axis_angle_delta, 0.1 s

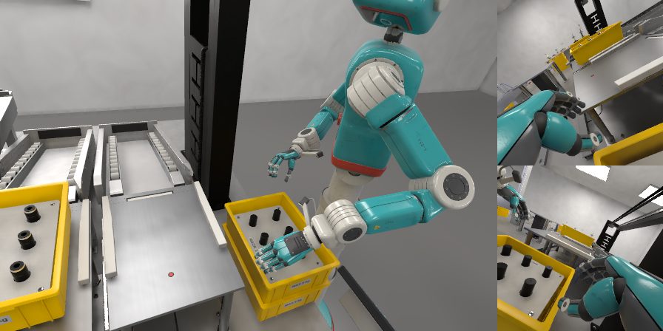R 184 88 218, -6 67 -74, 69 56 46, 35, tips 10 8 82, 14 53 83, 3 53 83, -8 54 80, -18 55 72. L 131 382 238, 46 -8 -88, -54 -82 -21, 35, tips 10 -8 82, 14 -53 82, 3 -54 83, -8 -53 80, -18 -55 72. Camera 84 763 700, 23 -79 -56, -92 -36 12

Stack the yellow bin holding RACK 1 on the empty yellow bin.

right position: 1.8 -0.9 1.2; rotation: 0.60 -0.74 -0.29 0.1; gripper: 3.5; thumb: 0.0 -0.1 0.0; middle: 0.0 0.0 0.0; little: 0.0 0.0 0.0
left position: -0.3 0.8 2.1; rotation: 0.00 -0.99 0.12 0.1; gripper: 3.5; thumb: 0.0 0.1 0.0; index: 0.0 -0.1 0.0; middle: 0.0 0.0 0.0; ring: 0.0 0.0 0.0; little: 0.0 0.0 0.0
